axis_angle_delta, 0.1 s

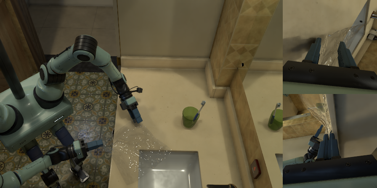R 305 158 789, 41 91 0, 0 0 -100, 2. L 344 370 821, 75 -13 -65, 64 -12 76, 42. Camera 918 -159 1961, -46 45 -77, 69 73 1

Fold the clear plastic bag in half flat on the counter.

right position: 0.0 0.0 0.0; gripper: 0.0
left gripper: 0.2
